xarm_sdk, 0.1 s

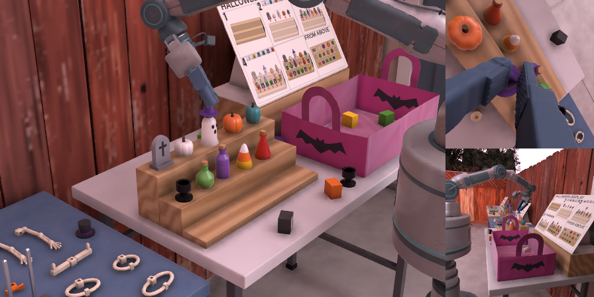R 610 187 244, -53 -10 -84, -54 80 24, 11. Base. Camera -345 1408 861, 54 -72 -43, -80 -60 -1
arm.set_servo_cartesian([610.4, 187.5, 244.3, 164.0, -28.9, -138.1])
arm.set_gripper_position(104)
base.move(0.0, 0.0, 0.0)

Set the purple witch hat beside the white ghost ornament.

arm.set_servo_cartesian([611.3, 187.9, 240.4, 164.0, -28.9, -138.1])
arm.set_gripper_position(66)
base.move(-0.1, 0.0, 0.0)
